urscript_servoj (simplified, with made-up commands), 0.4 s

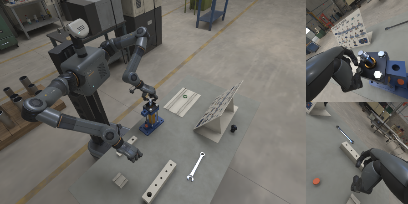R joints 90 95 -118 114 53 -28 64, 581 -377 937, 0 0 -100, 100 0 0, 14, tips 17 26 108, 26 67 109, 6 44 75, -13 41 67. L joints 104 49 -105 127 59 -81 129, 515 27 995, 4 0 -100, -92 -39 -4, 10, tips 17 -28 108, 26 -64 109, 6 -44 75, -13 -40 66. Torso joints 663. Base. Camera 920 -744 1839, -32 64 -70, 92 40 -6
right: servoj([1.5759, 1.6512, -2.0636, 1.9946, 0.9218, -0.4956, 1.1104])
right: rq_move(219)
right: set_thumb([0.017, 0.026, 0.108])
right: set_index([0.026, 0.067, 0.109])
right: set_middle([0.006, 0.044, 0.075])
right: set_ring([-0.013, 0.041, 0.067])
left: servoj([1.8197, 0.8547, -1.8273, 2.2213, 1.0287, -1.4174, 2.2526])
left: rq_move(229)
left: set_thumb([0.017, -0.028, 0.108])
left: set_index([0.026, -0.064, 0.109])
left: set_middle([0.006, -0.044, 0.075])
left: set_ring([-0.013, -0.040, 0.066])
set_torso([0.663])
set_base([0.000, 0.000, 0.0000])

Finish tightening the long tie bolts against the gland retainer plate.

right: set_thumb([0.017, 0.025, 0.108])
right: set_index([0.026, 0.067, 0.110])
right: set_middle([0.006, 0.044, 0.074])
right: set_ring([-0.013, 0.041, 0.066])
left: servoj([1.8033, 0.8438, -1.8389, 2.2154, 1.0062, -1.4128, 2.2643])
left: set_index([0.025, -0.064, 0.108])
left: set_middle([0.006, -0.044, 0.074])
set_base([0.000, 0.000, 0.0004])
